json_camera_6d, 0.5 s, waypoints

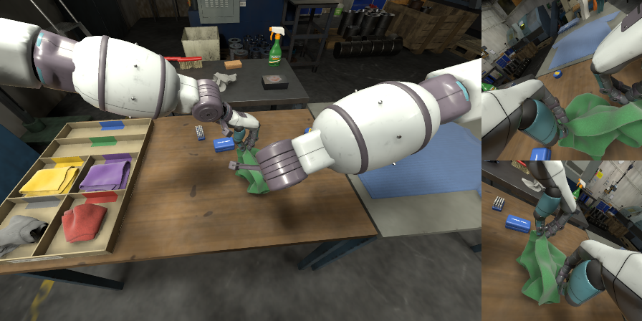R 93 60 602, 1 64 77, 28 -74 61, 0, tips 21 58 149, 31 71 154, 6 65 152. L 18 -54 678, 0 63 78, -82 44 -36, 0, tips 22 -48 153, 31 -68 155, 6 -67 154. Base. Head -6 50. Camera 1408, 0 -64 -77
{"right": {"position": [0.093, 0.060, 0.602], "rotation": [-0.959, -0.211, 0.186, 0.282, -0.740, 0.610], "gripper": 0.000, "thumb": [0.021, 0.058, 0.149], "index": [0.031, 0.071, 0.154], "middle": [0.006, 0.065, 0.152]}, "left": {"position": [0.018, -0.054, 0.678], "rotation": [0.571, 0.636, -0.519, -0.821, 0.445, -0.358], "gripper": 0.000, "thumb": [0.022, -0.048, 0.153], "index": [0.031, -0.068, 0.155], "middle": [0.006, -0.067, 0.154]}, "base": [0.000, 0.000, 0.000], "head": [-0.099, 0.881]}

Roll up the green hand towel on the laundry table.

{"right": {"position": [0.097, 0.057, 0.598], "rotation": [-0.966, -0.198, 0.168, 0.260, -0.741, 0.620], "gripper": 0.000, "thumb": [0.021, 0.050, 0.153], "index": [0.030, 0.068, 0.154], "middle": [0.006, 0.066, 0.154]}, "left": {"position": [0.013, -0.056, 0.675], "rotation": [0.571, 0.635, -0.520, -0.821, 0.443, -0.360], "gripper": 0.000, "thumb": [0.024, -0.074, 0.142], "index": [0.029, -0.050, 0.147], "middle": [0.006, -0.060, 0.150]}, "base": [0.000, 0.000, 0.000], "head": [-0.099, 0.880]}
